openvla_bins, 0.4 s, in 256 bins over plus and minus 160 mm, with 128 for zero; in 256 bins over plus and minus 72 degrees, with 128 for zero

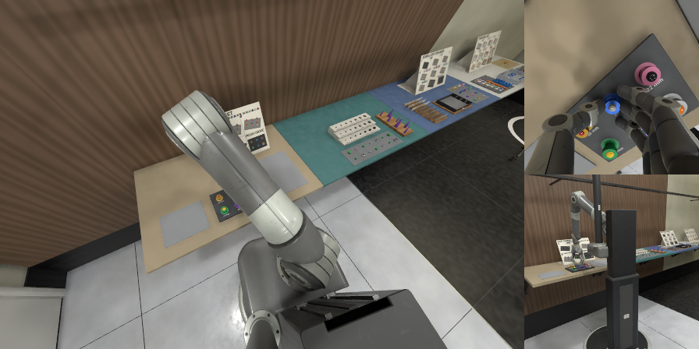R -162 84 951, 0 58 82, 95 25 -18, 23, tips 0 -22 175, 30 17 177, 0 23 179, -30 18 177. Base. Camera 871, 0 -57 -82

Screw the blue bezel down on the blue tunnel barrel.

128 128 128 128 156 168 41 128 122 129 128 130 128 128 135 130 128 129 128 128 128 128
